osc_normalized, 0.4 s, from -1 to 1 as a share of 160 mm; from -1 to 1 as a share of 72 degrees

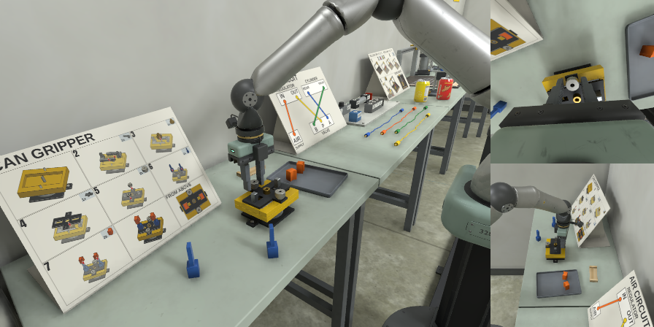R 323 -491 877, 0 0 -100, -99 16 0, 34. Camera 804 -42 1229, -65 -64 -41, -67 73 -8

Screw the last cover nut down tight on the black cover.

[0.000, -0.002, 0.002, 0.000, 0.001, 0.056, 0.39]
